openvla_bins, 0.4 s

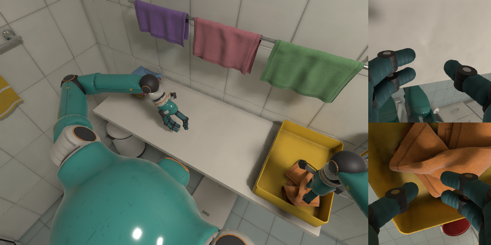R 424 234 705, 11 55 83, 70 -63 33, 23, tips 0 -21 145, 12 19 147, -12 20 147. L -14 19 887, 48 67 57, 78 -3 -62, 30, tips 0 24 146, 12 -23 147, -12 -23 147. Base. Camera 1667, -2 -61 -79

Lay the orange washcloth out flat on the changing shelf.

123 113 131 133 159 170 51 128 128 128 128 129 128 128 128 128 128 128 128 128 128 128 60 128 128 128 128 128 128 128 128 128 128 128 128
